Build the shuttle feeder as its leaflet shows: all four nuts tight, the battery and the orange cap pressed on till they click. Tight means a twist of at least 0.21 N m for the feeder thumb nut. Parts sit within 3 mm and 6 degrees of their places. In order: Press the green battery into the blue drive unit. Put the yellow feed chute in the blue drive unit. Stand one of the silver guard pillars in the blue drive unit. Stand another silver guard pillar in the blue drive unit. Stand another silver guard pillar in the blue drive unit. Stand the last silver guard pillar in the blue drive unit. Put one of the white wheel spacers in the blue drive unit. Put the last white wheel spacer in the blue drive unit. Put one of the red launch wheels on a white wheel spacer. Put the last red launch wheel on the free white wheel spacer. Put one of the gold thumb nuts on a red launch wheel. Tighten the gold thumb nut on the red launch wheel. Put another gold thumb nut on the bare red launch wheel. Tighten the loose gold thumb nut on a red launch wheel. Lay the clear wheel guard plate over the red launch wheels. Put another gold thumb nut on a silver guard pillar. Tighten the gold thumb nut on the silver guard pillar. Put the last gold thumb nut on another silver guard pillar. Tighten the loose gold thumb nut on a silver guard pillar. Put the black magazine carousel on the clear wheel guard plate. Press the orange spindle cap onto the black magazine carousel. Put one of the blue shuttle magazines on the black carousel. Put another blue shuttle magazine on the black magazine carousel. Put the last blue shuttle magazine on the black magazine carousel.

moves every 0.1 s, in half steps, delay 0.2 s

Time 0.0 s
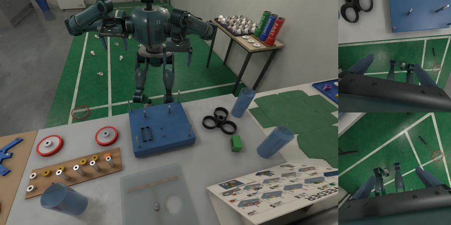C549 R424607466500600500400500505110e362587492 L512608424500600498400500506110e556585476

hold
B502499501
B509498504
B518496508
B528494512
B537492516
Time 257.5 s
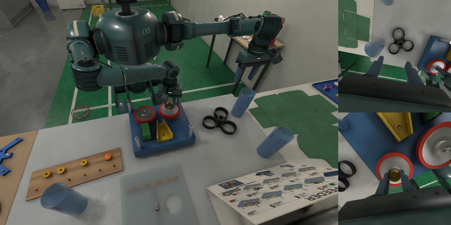C549 R503642384501600500400501501029e437572351 L583602386500600498403500475060e587571456

R500498500500504500500
hold
hold
hold
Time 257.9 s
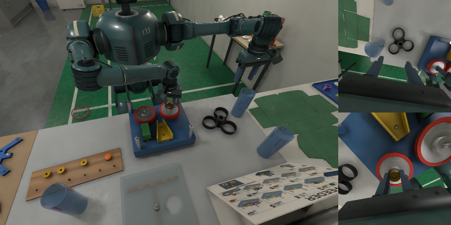C549 R503642384500600500400500509029e437572351 L583602386500600498403500475060e587571456

hold
R500496500
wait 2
R500496500500532500500
R500498498500562500500
R500498498500574500504
R500500500500574500500
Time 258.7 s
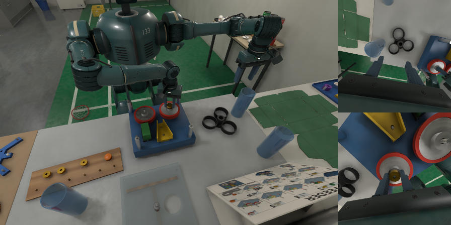C549 R503642384500600500403500523030e437572351 L583602386500600498403500475060e587571456

R500500500500574500500
R500500500500574498504
R502500500500574500500
R502500500500576500500
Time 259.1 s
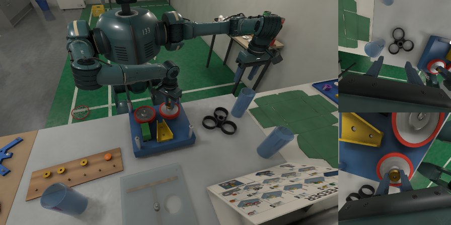C549 R503641384500600500424500565028e437571351 L583602386500600498403500475060e587571456

R502502500498576500504
R500502498498576500500
R500502498500574500500
R500500498500570500504
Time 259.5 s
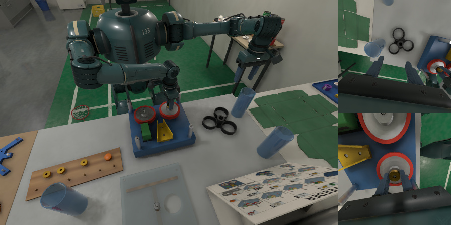C549 R503641384500600499474500596029e437570352 L583602386500600498403500475060e587571456

R502500498500562500500
R502500500500552500504
R500500500498536500500
R498502500500522500500
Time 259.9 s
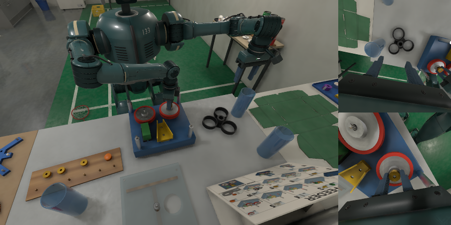C549 R503642384499600500520500598030e437570352 L583602386500600498403500475060e587571456

R500502500500512500500
hold
R500502500500504500500
R500502500500502500500
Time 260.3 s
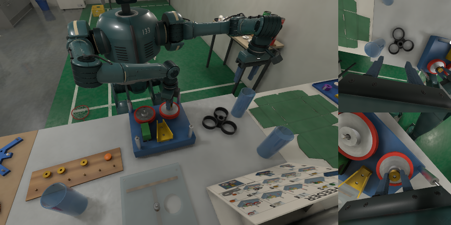C549 R503642384500600500534500594029e437569352 L583601386501600498403500475060e587571456

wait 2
R500502500500500500490
hold
R500502500500506500500
R500502500500512500500
R500502500500516500500
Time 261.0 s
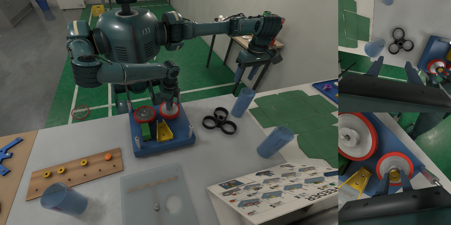C549 R503642384500600500535500594029e437569352 L583602386500600498403500475060e587571456

R500502500500518500500
R500500500500518500500
R500500500500516500500
R500500500500510500500
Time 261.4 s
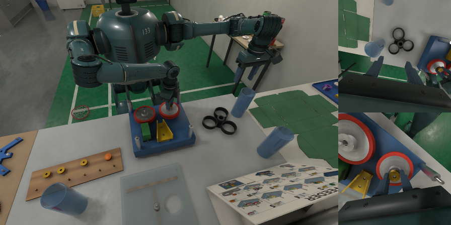C549 R503642384500600500546500589028e437569352 L583602386500600498403500475060e587571456

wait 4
R500502500
hold
hold
R500502500500506500500
R500502500500514500500
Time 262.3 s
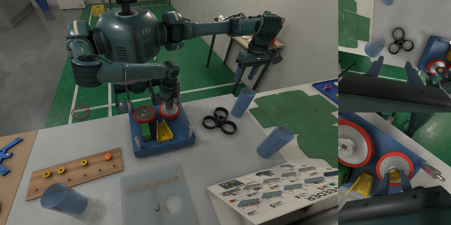C549 R503642384500600500551500586028e437569352 L583601386500600498403500475060e587571456

R500502500500518500500
R500502500500516500500
R500502500500510500500
hold
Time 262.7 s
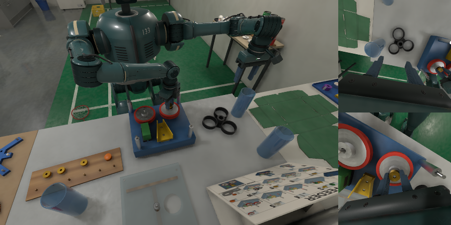C549 R503642384500600500558500581027e437569352 L583602386500600498403500475060e587571456

hold
R500502500500504500519
hold
hold
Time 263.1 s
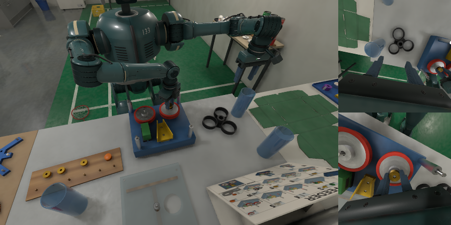C549 R503642384500600500561500580027e437569352 L583602386500600498403500475060e587571456

hold
R500498502
R500488500e500486502
R500474498
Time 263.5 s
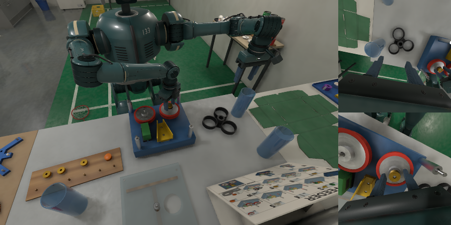C549 R502642384500600500562500579046e437569352 L583602386500600498403500475060e587571456

R500458498
R498448496500496500500
R485456487500486502500
R471470477500474502500
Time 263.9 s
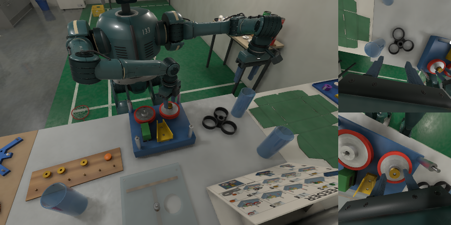C549 R502637384500600500562500579046e437565352 L583602386500600498403500475060e587571456

R453482468500466500500
R440488462500464500500
R438490462500464500500
R443490464500466500500
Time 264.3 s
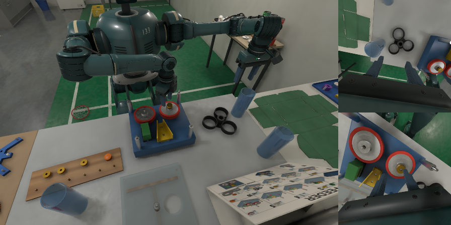C549 R499630380499600500551501586046e430562350 L583602386500600498403500475060e587571456

R447488466500466500500
R449488466500466502500
R451490466500466502500
R449492464500466500500
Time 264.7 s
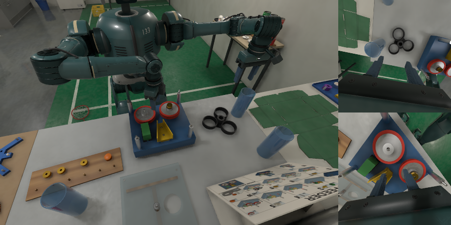C549 R485627372500600500524500597046e415562346 L583602386500600498403500475060e587571456

R446494462500466500500
R444498462500466500500
R445502464500466502500
R445504466500464502500
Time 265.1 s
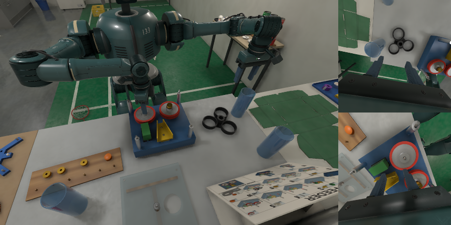C549 R475626365500600500503500600046e402562344 L583602386500600498403500475060e587571456

R445508466500464500500e440506508
R445512464500466500500
R444514460500466500500
R442516458500466502500
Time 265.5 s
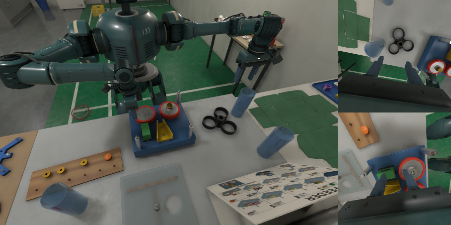C549 R464626357500600500477500597046e388564345 L583602386500600498403500475060e587571456

R440516456500466500500
R440516456500466500500
R440516458500464500500
R440516460500464500500
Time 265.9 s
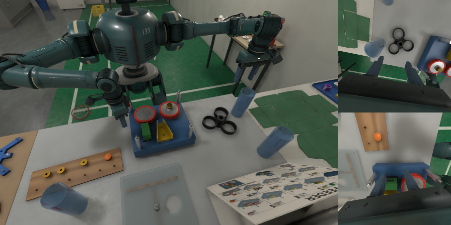C549 R450629348500600500451500587046e375568348 L583602386500600498403500475060e587571456

R438516460498466500500e451506526
R438514460498466502500
R440512460500464502500
R438514462500464500500
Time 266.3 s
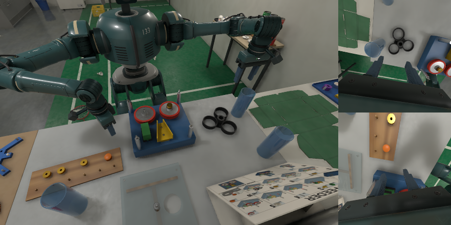C549 R438633339500600500431501572046e364570353 L583602386500600498403500475060e587571456

R437518464500466500500
R435518463500466500500
R441520464500466500500
R449524466500466500500
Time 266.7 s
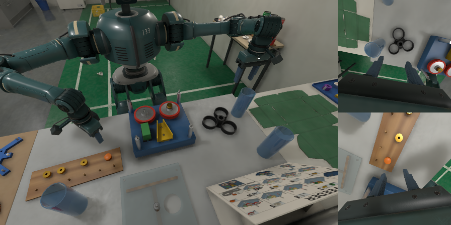C549 R426635332501600499416501555046e355573359 L583602386500600498403500475060e587571456

R455532470500468502500
R461540471498472502500
R469550477498478500500e494508504
R475556483500482500500
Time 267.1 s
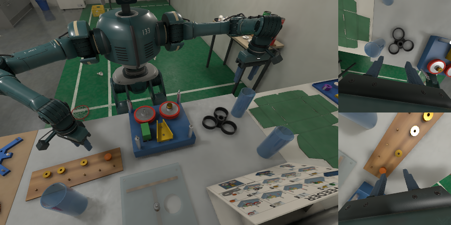C549 R415640325501600500405501533046e350576363 L583602386500600498403500475060e587571456

R479562487500482500500
R484564489500482500500
R488548490500486500500
R494530492500492500500
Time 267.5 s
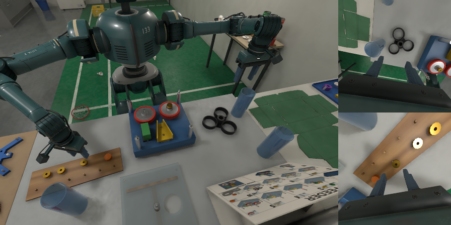C549 R408651320500600500401500517046e349578363 L583601386501600498403500475060e587570456

R498512496
hold
R500500500498500500500
hold
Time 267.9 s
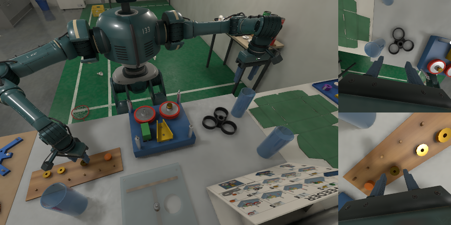C549 R406660318500600500400500508046e350581362 L583602386500600498403500475060e587570456

hold
R500506498
R500512498
R500520500
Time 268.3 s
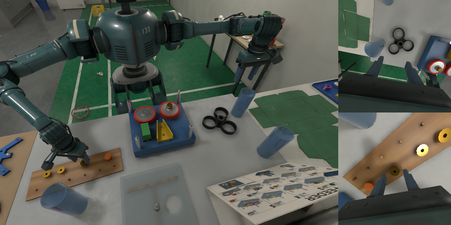C549 R406660318500600499400500508046e350581362 L583602386500600498403500475060e587570456

R500524502
R500524500
R500520496
R500514496
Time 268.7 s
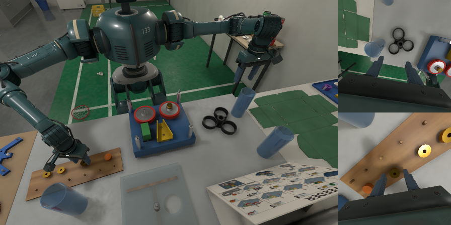C549 R406664318500600499400500508046e351582362 L583602386500600498403500475060e587570456

R502508498
hold
R500500500
hold
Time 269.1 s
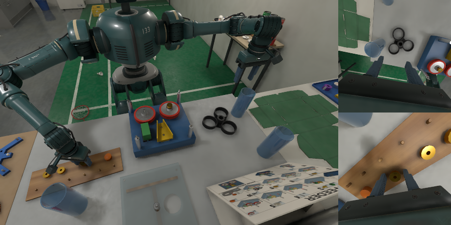C549 R406667318500600499400500508046e352583361 L583602386500600498403500475060e587570456

hold
R500500500500500500493
hold
R500500500500500500493
hold
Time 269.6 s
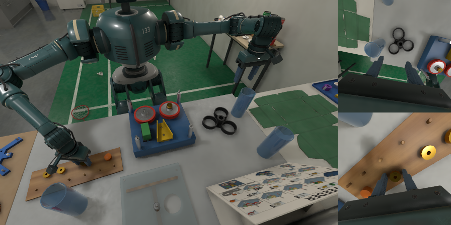C549 R406667318500600499400500508039e352583361 L583602386500600498403500475060e587570456

R500500500500500500493
hold
R500500500500500500493
hold
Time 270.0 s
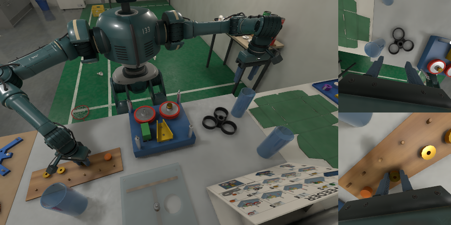C549 R406667318500600499400500508028e352583361 L583602386500600498403500475060e587570456

hold
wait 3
R502492502
R502480502
R502464504
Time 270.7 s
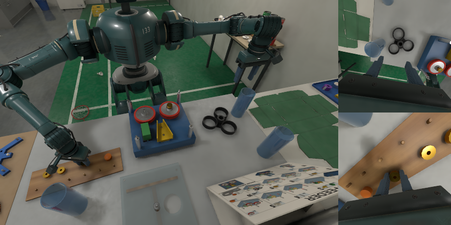C549 R406667318500600499400500508027e352583361 L583602386500600498403500475060e587570456

R502450506500496500500
R508432506500484500500
R514418507502472500500
R518406511502464500500e496466504 Le500502500
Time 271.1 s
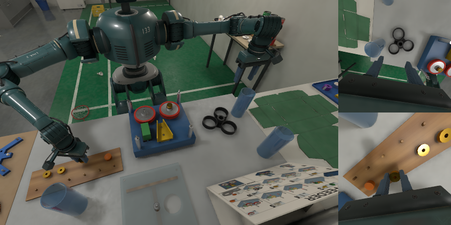C549 R407659319500600499400500506027e350581362 L583602386500600498403500475060e587570456

R521406517500462500500
R523418523500464500500
R529436527502464500500
R537460533502464500500
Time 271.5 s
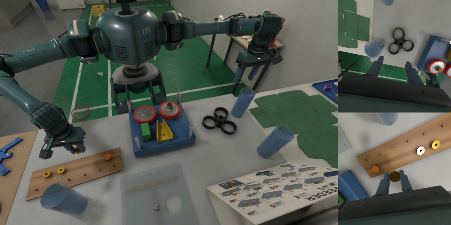C549 R411640322501600499402500480027e349575364 L583602386500600498403500475060e587571456

R546476538500462500500
R550486540500464500500
R550488540500464500500
R552490542500464500500e529486479
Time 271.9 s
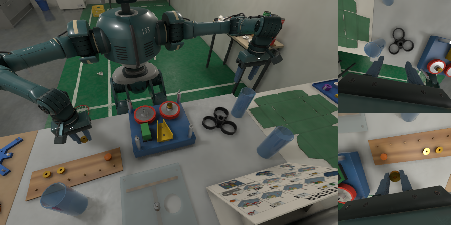C549 R419632329501600500411500455027e350572362 L583602386500600498403500475060e587571456

R552490542500462500500
R550490544500464500500
R548492544500464500500
R548492544502464500500
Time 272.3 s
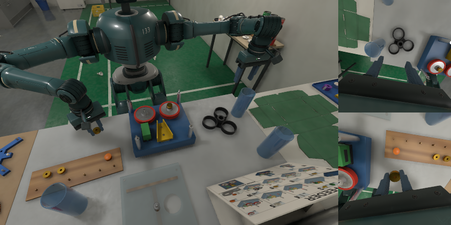C549 R429629338500600500426500433027e356570358 L583602386500600498403500475060e587571456

R550492542502464500500
R552490542500464500500
R552490542500462500500
R552492544500462498500e549486480
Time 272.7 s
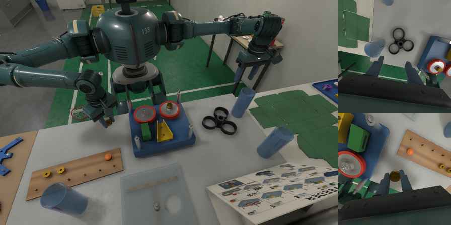C549 R440628347500600500446500416027e364569353 L583602386501600498403500475060e587571456

R550494546500464498500
R550498548500464500500
R552500548502464500500
R554504548502464500500
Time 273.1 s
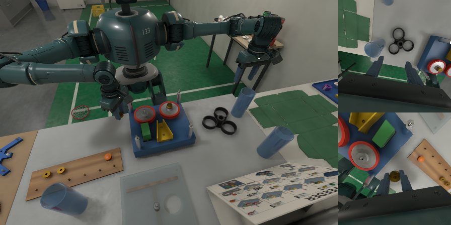C549 R450626356501600500470500404027e374566349 L583602386500600498403500475060e587571456

R554504548500464500500
R554504550500464500500
R552506550500464498500e570496491
R544512542500468498500
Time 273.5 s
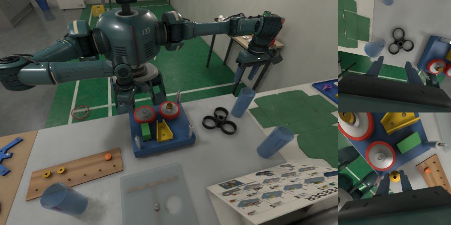C549 R461627367500600500497500400027e388566345 L583602386501600498403500475060e587571456

R535518533500472500500
R523526519500484500500
R512530508
R504528502
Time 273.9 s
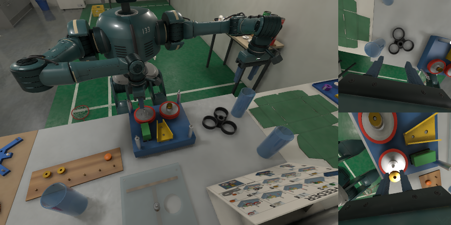C549 R470630375500600500519500402027e401566344 L583602386501600498403500475060e587570456

R502520500
hold
R500502500
hold
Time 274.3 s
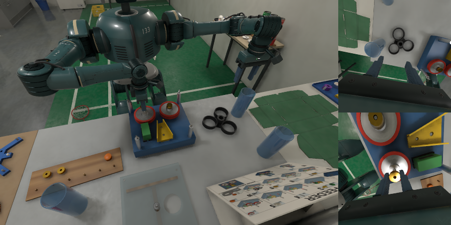C549 R471635376500600500519500402027e404570343 L583602386500600498403500475060e587570456

hold
R500502500
R502504502
R502506502
R502506502
R500506502
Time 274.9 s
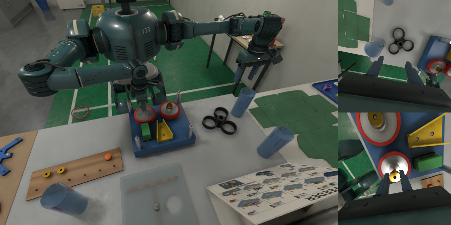C549 R471635376500600500519500402027e404570343 L583602386500600498403500475060e587570456

R500506500
hold
R500502500
hold
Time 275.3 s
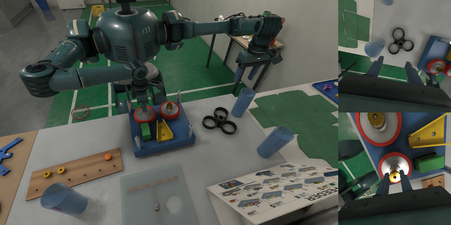C549 R471637376500600500519500402027e405571343 L583602386500600498403500475060e587570456

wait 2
R500502500
hold
R500502498
R500504498
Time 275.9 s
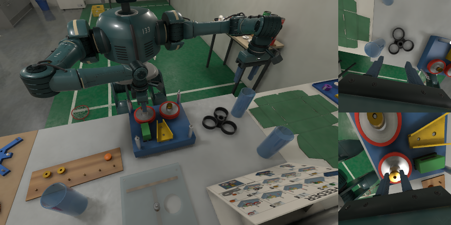C549 R471637376500600500519500402027e405571343 L583602386500600498403500475060e587570456

hold
R500504500
R502504500
R502504500
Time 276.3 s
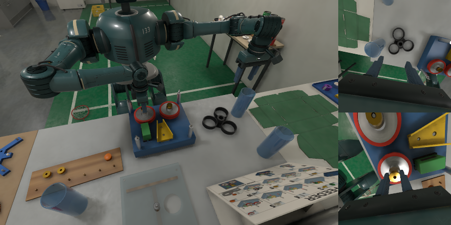C549 R471638376500600500519500402027e405571343 L583602386500600498403500475060e587570456

R502502500
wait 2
R500502500
hold
R498502500
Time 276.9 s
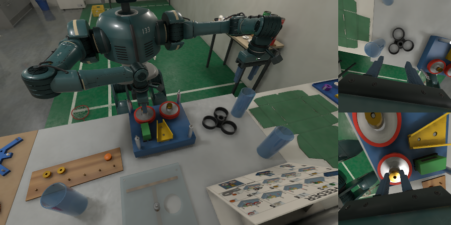C549 R472639376500600500519500402027e405572343 L583602386500600498403500475060e587570456

R496504502
hold
R498504500
hold
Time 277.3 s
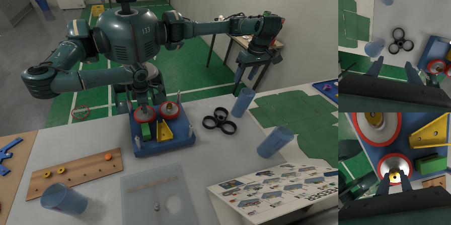C549 R471639376500600500519500402027e405572343 L583602386500600498403500475060e587570456

R498504502
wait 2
R498504502502526500500
R498504500502554500500
R498504500502582500500e498498500
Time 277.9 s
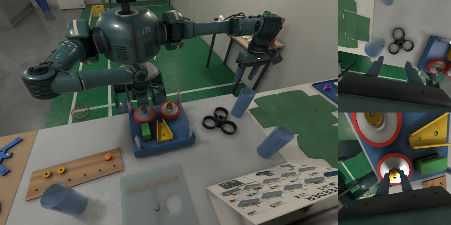C549 R472640376501600500518500402027e405573343 L583602386500600498403500475060e587570456

R498504500502600500500
R498504500502610500500
R498504502502610500500
R498504502502610500500
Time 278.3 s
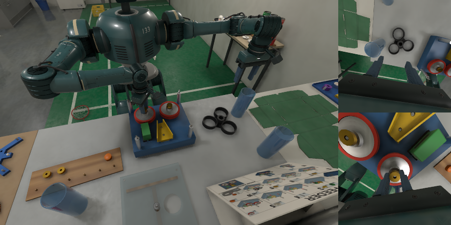C549 R472640375501600500458500409027e405572343 L583602386500600498403500475060e587570456

R498504502502610500500e498500500
R500504502502612500500
R500504502502610500500
R500504502502610500500
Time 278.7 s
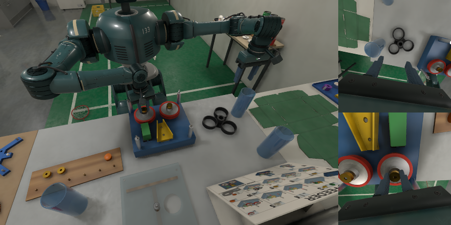C549 R471640375500600499406500466027e404573343 L583602386501600498403500475060e587570456

R500504502500610500500
R500504502500612498500
R502504504500612498500e500500500
R502504504500610498500e502498500
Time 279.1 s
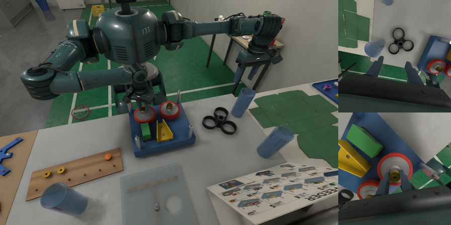C549 R471640375500600499406500534027e404573343 L583601386501600498403500475060e587571456

R504504504500610498500e502502500
R504504504500610498500e502504500
R504504502500610498500e502506500
R504504502500610498500e502504500
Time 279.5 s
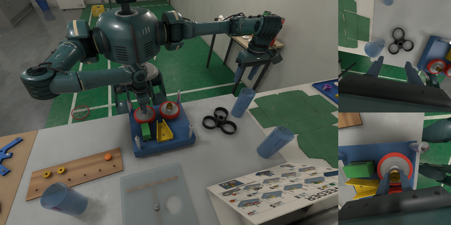C549 R470640375499600499467500595027e404573343 L583602386501600498403500475060e587571456

R504504502500610498500
R504504500500612498500
R504504500500612500500
R504504500500610500500
